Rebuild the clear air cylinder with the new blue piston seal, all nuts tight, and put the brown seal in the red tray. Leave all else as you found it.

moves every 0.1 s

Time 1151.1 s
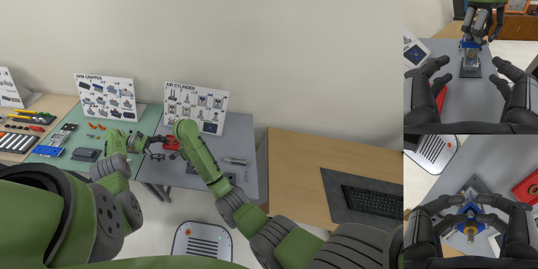C554 R487668333500600500434500575015t518484631i518516630m482515630r482485631e528630272 L454666348595526485485500401073t518544647i518456647m482457647r482544646e428614297

R507499494500451500500
R506499495500462500500
R503499497500481500500
hold
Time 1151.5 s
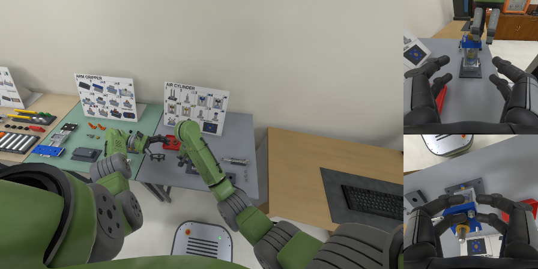C554 R488668332500600500408500540015t518484631i518516630m482515630r482485631e529630270 L453666348595526485485500401073t518544647i518456647m482457647r482544646e428614297

hold
R501500499500500500500
Rt500505500i500495500m500496500r500505500
hold
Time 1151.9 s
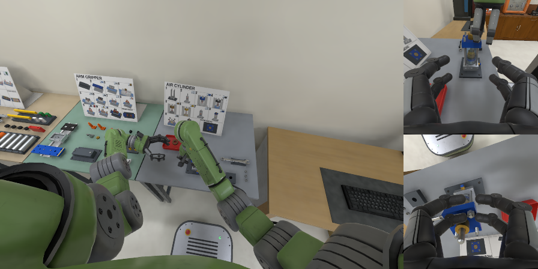C554 R489668331500600500408500540011t518487631i518514631m482514630r482487631e529630270 L454666348595526485485500401073t518544647i518456647m482457647r482544646e428614297

Ri500495500m500496500r500505500
Rt500504500i500495500m500496500r500500499
Ri500495500m500501500r500500499
Rt500504500i500495500
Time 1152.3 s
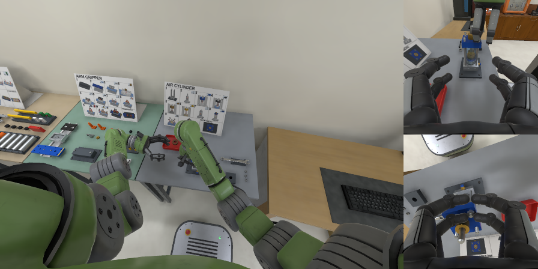C554 R489668332500600500408500540000t518491631i518508631m482512631r482488630e529630270 L454666348595526485485500401073t518544647i518456647m482457647r482544646e428614297

Rt500504500i500495500m500501500
Rt500504500i500497500
Rt500502498i500495497m500494498r500505498
Ri500495496m500494497
Rt500503497i500494496m500493497r500506498
Rt500503498
Ri500494497m500493497
Rt500504498i500493497m500492497r500507497
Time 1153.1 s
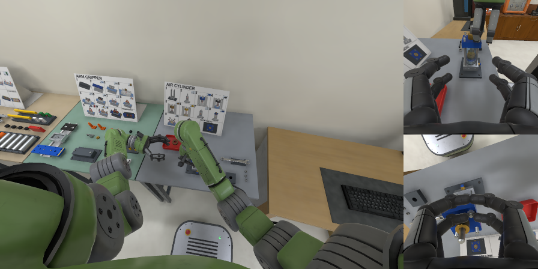C554 R489668332500600500408500540000t518493630i518505630m482512630r482488630e529630270 L454666348595526485485500401073t518544647i518456647m482457647r482544646e428614297

R499500500500510500500i500493496m500492496r500508496
R497500501500529500500t500505497i500492495m500491495r500509495
R496500503500543500500i500491495m500490495r500510495
R495500505500548501500t500506496i500491494m500489494r500511494
